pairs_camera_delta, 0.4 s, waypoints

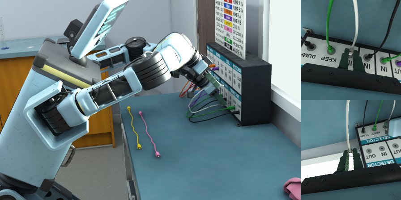R 250 -63 1642, 69 66 31, -14 -30 94, 13. L 315 8 1873, 67 67 32, -14 -31 94, 13. Base. Camera 1540, -6 -95 -32

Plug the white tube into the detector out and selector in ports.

R: position x=+0 y=+0 z=+0 grip=-13 | L: position x=+16 y=-2 z=+1 rotation rx=+0.0 ry=+0.1 rz=+0.0 grip=-13
